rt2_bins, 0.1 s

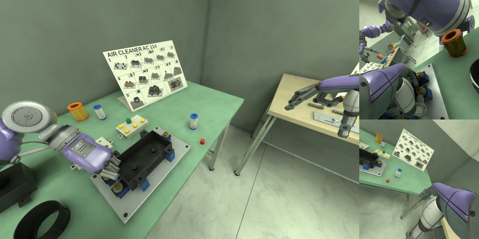R 438 -349 1052, -1 0 -100, 90 43 -1, 96, tips 15 -12 123, 23 106 124, 6 106 125, -10 41 66. L 362 208 897, 9 -12 -99, 39 92 -7, 13, tips 17 -27 106, 17 -67 108, 7 -43 74, -10 -41 65. Base. Head 0 41. Camera 186 0 1267, 75 0 -66, 0 -100 0

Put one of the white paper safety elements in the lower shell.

0 128 128 128 128 128 128 0 128 128 128 128 128 128 128 128 128 128 128 128 129 127 136 128 128 128 220 128 128 128 128 128 128 128 128 128 128 128 128 128 128 128 128 128
